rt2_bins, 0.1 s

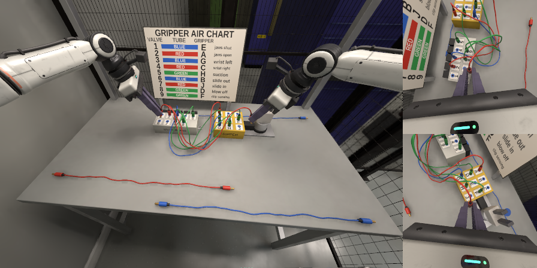R 570 -218 996, 32 27 -91, 76 -65 8, 13. L 620 157 997, 10 -39 -92, -98 -18 -3, 13. Camera 150 -2 1358, 68 -2 -73, -3 -100 0

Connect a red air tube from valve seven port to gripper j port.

0 134 133 124 139 123 123 255 133 127 124 115 127 132 254
